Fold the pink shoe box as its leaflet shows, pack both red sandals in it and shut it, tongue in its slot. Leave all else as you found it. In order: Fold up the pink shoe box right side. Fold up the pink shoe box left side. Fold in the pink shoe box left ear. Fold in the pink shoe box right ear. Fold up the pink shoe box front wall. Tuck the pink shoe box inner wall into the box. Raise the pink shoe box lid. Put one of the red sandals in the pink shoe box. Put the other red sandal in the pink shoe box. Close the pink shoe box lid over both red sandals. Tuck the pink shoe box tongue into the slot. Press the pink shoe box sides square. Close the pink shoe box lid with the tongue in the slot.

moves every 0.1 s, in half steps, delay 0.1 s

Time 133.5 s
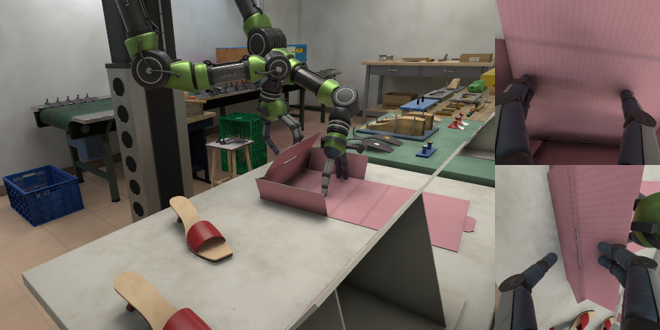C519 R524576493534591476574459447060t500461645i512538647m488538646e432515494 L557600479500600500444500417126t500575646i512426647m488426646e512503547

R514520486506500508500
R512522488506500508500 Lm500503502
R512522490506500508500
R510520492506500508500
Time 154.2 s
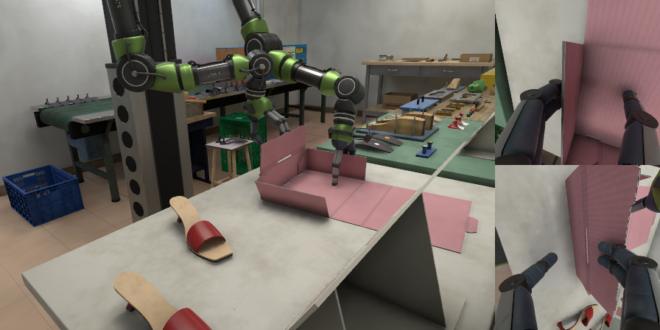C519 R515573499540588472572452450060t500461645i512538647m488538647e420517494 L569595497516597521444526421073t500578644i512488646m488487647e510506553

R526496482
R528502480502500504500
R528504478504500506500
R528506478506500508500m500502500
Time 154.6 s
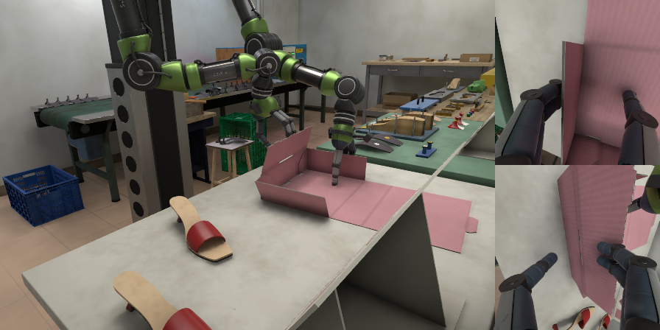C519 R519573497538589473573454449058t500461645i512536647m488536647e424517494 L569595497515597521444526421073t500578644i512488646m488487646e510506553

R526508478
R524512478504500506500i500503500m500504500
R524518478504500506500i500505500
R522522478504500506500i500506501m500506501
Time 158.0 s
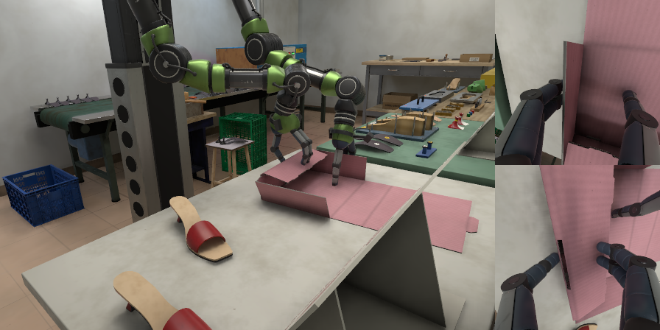C519 R528585489523596484579472445048t500468644i512533646m488532646e445512492 L569595498514597519444524421074t500578644i512487647m488487646e510506554

R500516500504500506500t500504500i500496500m500497500
R502518498506500506500t500500501i500501501m500502501 L496510504506502498500
R502520498506500506500t500499501i500502501m500503501
R500520498504500506500t500499501i500503501m500503501
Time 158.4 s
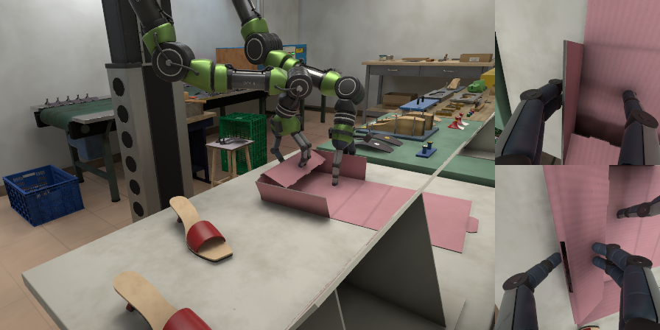C519 R528587489520597486579476444045t500468645i512530646m488530646e447511491 L569595498514597519444524421074t500578644i512487647m488487646e510506554

R498514500t500499500i500501500
R496510500502500504500t500499500
Rt500499500
Ri500501500m500501500
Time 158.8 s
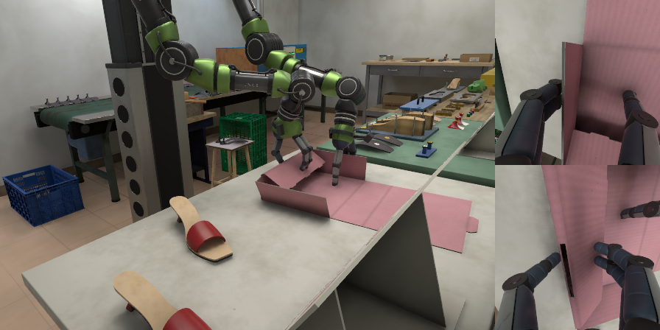C519 R528589489518598488580478444049t500467645i512532646m488532646e449510491 L569595497514597519443523421074t500578644i512487647m488487646e510506554

Rt500499500
hold
hold
R494508502t500504499i500496500m500496500
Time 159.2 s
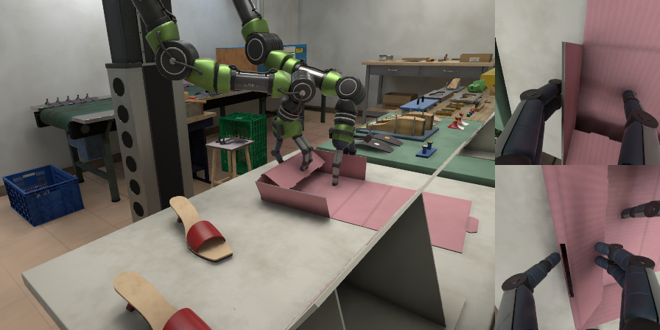C519 R528589489518598488580479444050t500466645i512533646m488533646e449510491 L569595497514597519443523421074t500578644i512487647m488487646e510506554

R492512504502500504500
R488516506504500506500
R488516506t500502500
R490512506
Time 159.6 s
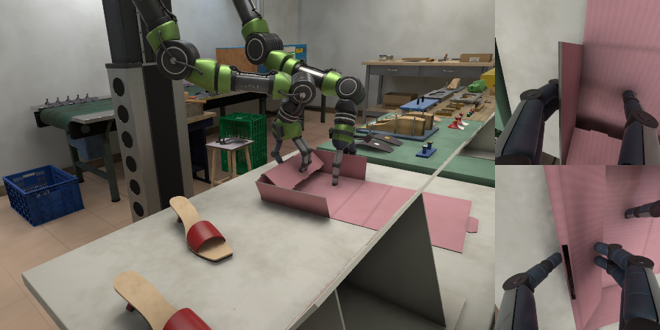C519 R528590489516598489580480444046t500469644i512532646m488532646e450510491 L569595497514597519443523421074t500578644i512487647m488487646e510506554

hold
hold
hold
R494502502502498502500
Rm500498500
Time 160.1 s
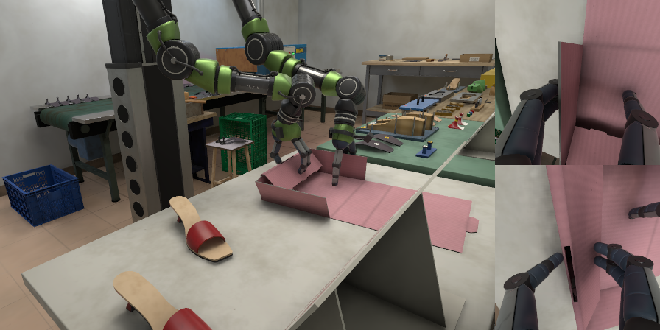C519 R527591490516598489580481443045t500470644i512532646m488532646e450510491 L569595497514597519443523421074t500578644i512487647m488487646e510506554

hold
R496504502500500502500
hold
hold
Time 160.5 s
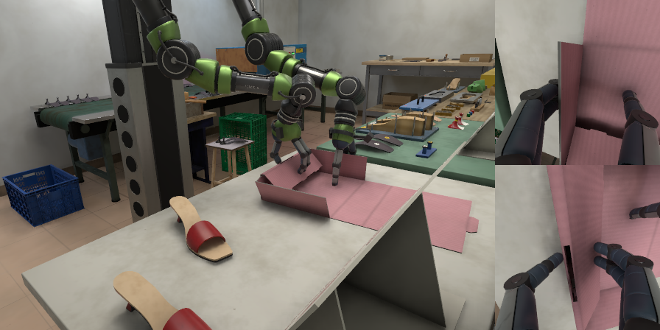C519 R527591490515598490581482444045t500470644i512532646m488532646e450510491 L569595497514597519443523421074t500578644i512487647m488487646e510506554

hold
hold
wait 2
Rt500503500i500495500m500495500
hold
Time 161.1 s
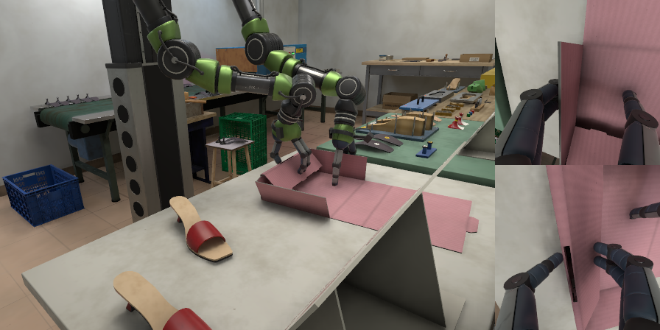C519 R527591490515598490581482444043t500470644i512531646m488531646e450510491 L569595497514597519443523421074t500578644i512487647m488487646e510506554

hold
hold
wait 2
R494504504
hold
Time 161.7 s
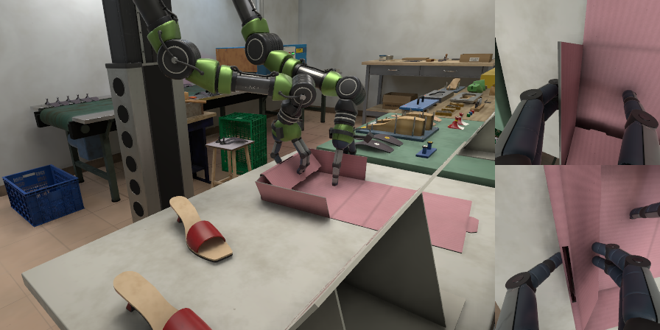C519 R527591490515598490581482444040t500472644i512529646m488529646e450509491 L569595497514597519443523421074t500578644i512487647m488487646e510506554

R492504506
R492502504502500502500
R492504504
Rt500503500i500495500m500495500
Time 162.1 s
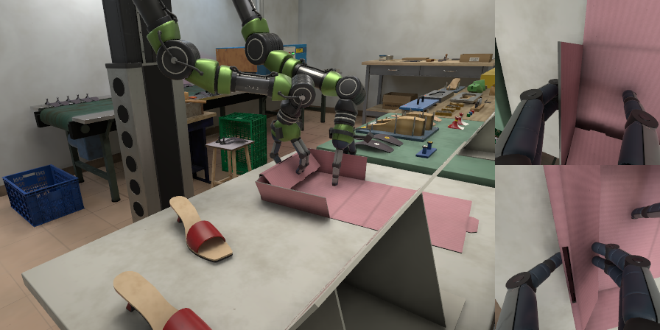C519 R527591490514598490581483444039t500472644i512529646m488529646e450510491 L569595497514597519443523421074t500578644i512487647m488487646e510506554

R492504504
R492504504
Ri500496499m500496499
R492506504502500502500i500495499
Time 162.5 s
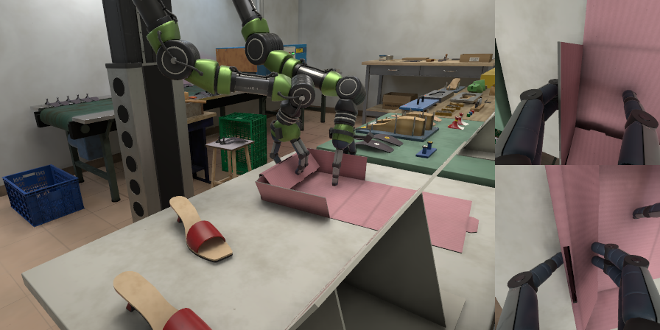C519 R526592490514599490581483444037t500474645i512528647m488528647e450510491 L569595497514597519443523421074t500578644i512487647m488487646e510506554

R492506506
Ri500496499
hold
R492502504
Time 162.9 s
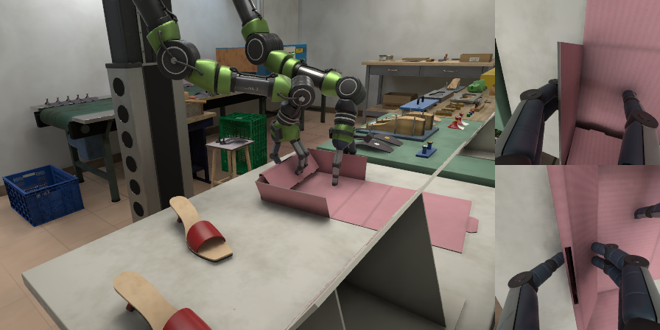C519 R526592491514599491581483443036t500475645i512528647m488528646e450510491 L569595497514597519443523421074t500578644i512487647m488487646e510506554

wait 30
R494504502
R496506502
R496508502
R496508502
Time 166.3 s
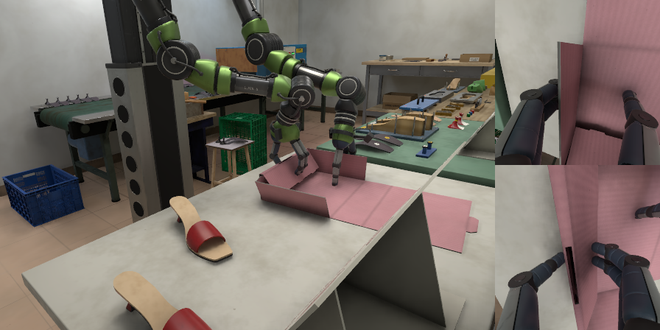C519 R526592490514599491581483443036t500475645i512528646m488528646e450510491 L569595497514597519443523421074t500578644i512487647m488487646e510506554

R496508502
hold
R496506502t500502500i500495500m500496500
R496508502m500496500
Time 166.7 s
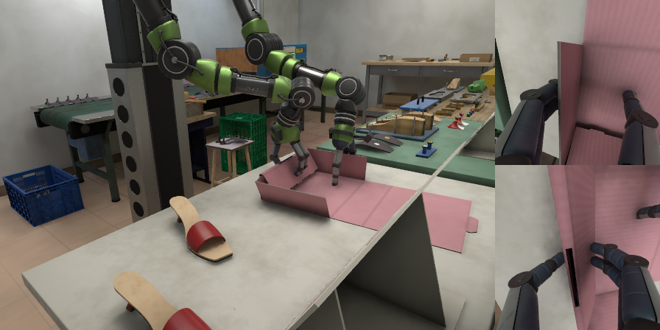C519 R526593490514599491581484443034t500475645i512526646m488526646e450509491 L569595497514597519443523421074t500578644i512487647m488487646e510506554

R494508502t500502500m500496500
R494508502t500503499i500495499m500496499
R496508502t500504499i500495499m500495499
R496506502t500505499i500494499m500495499
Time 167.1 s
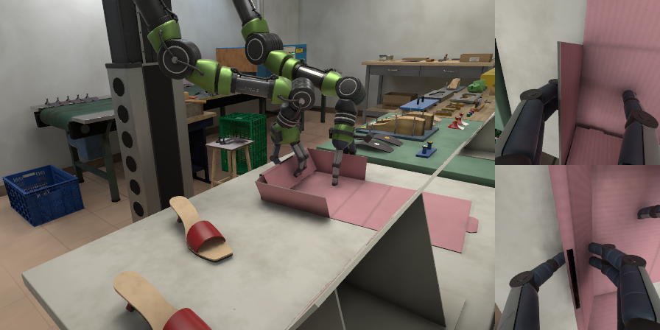C519 R526594490514599491581484443030t500477644i512524646m488524646e451509491 L569595497514597519443523421074t500578644i512487647m488487646e510506554

Rt500505499m500495499
Rt500506499i500494499m500494499
Rt500507498i500493499m500494499
Rt500508498m500493499
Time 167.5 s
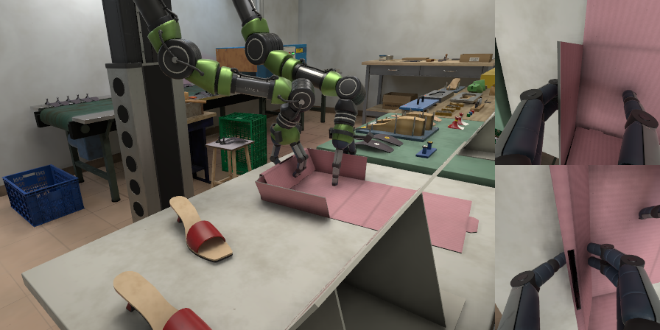C519 R526594491514599491581484443026t500479644i512522646m488522645e451509491 L569595497514597519443523421074t500578644i512487647m488487646e510506554

Rt500508497i500492498m500493498
Rt500509497i500492498m500492498
Rt500510497i500491498m500492498
Rt500510497m500492498
